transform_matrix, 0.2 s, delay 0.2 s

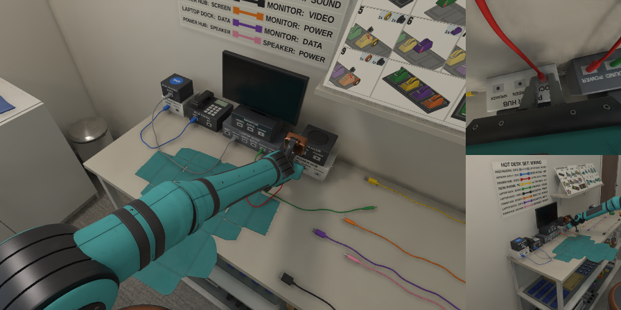R 834 18 859, 76 11 -64, -14 99 0, 19. Camera 226 -213 1555, 53 43 -73, 65 -76 3
matrix: -0.637 -0.144 0.757 0.834 -0.089 0.990 0.113 0.018 -0.766 0.004 -0.643 0.859; gripper: 0.019

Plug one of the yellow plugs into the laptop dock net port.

matrix: -0.636 -0.149 0.757 0.826 -0.092 0.989 0.117 0.015 -0.766 0.005 -0.643 0.872
